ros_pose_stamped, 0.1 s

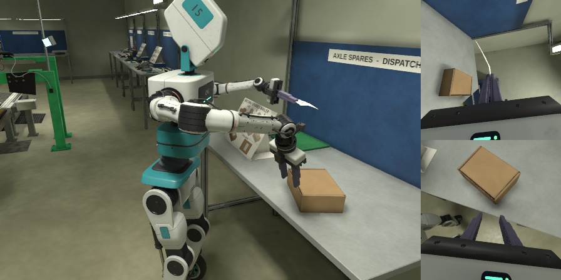R 529 -181 175, 13 42 -90, 76 -63 -18, 50. L 502 314 362, 77 -62 -17, 13 -11 99, 0. Base. Camera 548 -1257 700, -28 90 -34, 96 29 0
right_pose: {position: {x: 0.5286, y: -0.1805, z: 0.1754}, orientation: {x: -0.889, y: -0.399, z: -0.150, w: 0.166}}
right_gripper: {position: 0.0504}
left_pose: {position: {x: 0.5018, y: 0.3143, z: 0.3621}, orientation: {x: 0.691, y: 0.330, z: 0.279, w: 0.580}}
left_gripper: {position: 0.0001}
base: {forward: 0.0000, left: 0.0000, turn_left: 0.000}

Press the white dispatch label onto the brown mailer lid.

right_pose: {position: {x: 0.5287, y: -0.1802, z: 0.1752}, orientation: {x: -0.889, y: -0.399, z: -0.150, w: 0.166}}
left_pose: {position: {x: 0.5023, y: 0.3124, z: 0.3615}, orientation: {x: 0.690, y: 0.331, z: 0.279, w: 0.580}}
